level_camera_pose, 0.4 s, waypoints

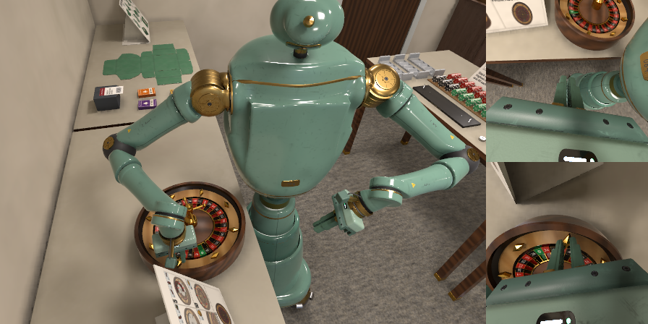R -166 831 464, 0 100 0, -95 0 -32, 13. L 234 732 515, -66 75 1, 3 0 100, 4. Base. Camera 1754, 2 68 73, 100 -3 0
R459708366500600500405500468013 L559683379434575501503500600004 B500500500

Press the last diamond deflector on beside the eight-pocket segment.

R458709366500600500405500468000 L559683379434575501503500600007
